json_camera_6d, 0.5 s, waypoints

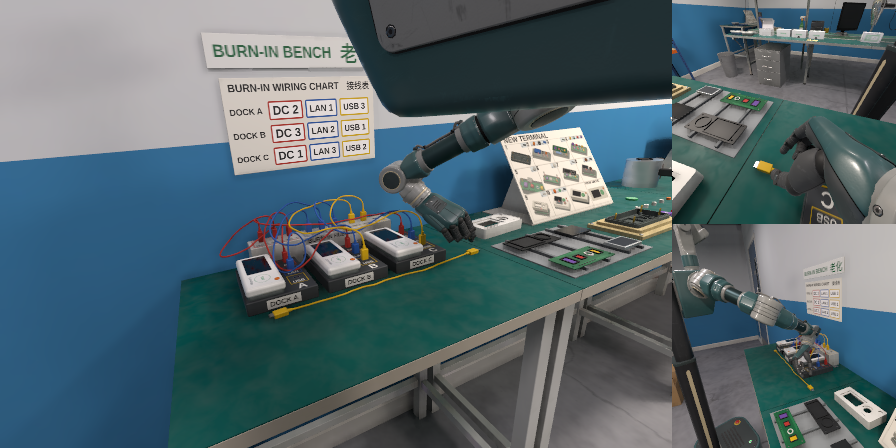R 317 28 774, 57 67 48, 44 24 -86, 14, tips 15 26 125, 15 67 126, 7 44 74, -10 40 66, -21 39 60. Base. Camera 345, -7 -95 -31
{"arm": {"position": [0.317, 0.028, 0.774], "rotation": [0.693, -0.705, 0.153, 0.439, 0.244, -0.865], "gripper": 0.014, "thumb": [0.015, 0.026, 0.125], "index": [0.015, 0.067, 0.126], "middle": [0.007, 0.044, 0.074], "ring": [-0.010, 0.040, 0.066], "little": [-0.021, 0.039, 0.060]}, "base": [0.000, 0.000, 0.000]}

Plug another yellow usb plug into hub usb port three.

{"arm": {"position": [0.345, 0.068, 0.798], "rotation": [0.694, -0.704, 0.152, 0.440, 0.247, -0.864], "gripper": 0.014, "thumb": [0.015, 0.027, 0.125], "index": [0.015, 0.067, 0.126], "middle": [0.007, 0.043, 0.073], "ring": [-0.010, 0.040, 0.065], "little": [-0.021, 0.039, 0.060]}, "base": [0.000, 0.000, 0.000]}
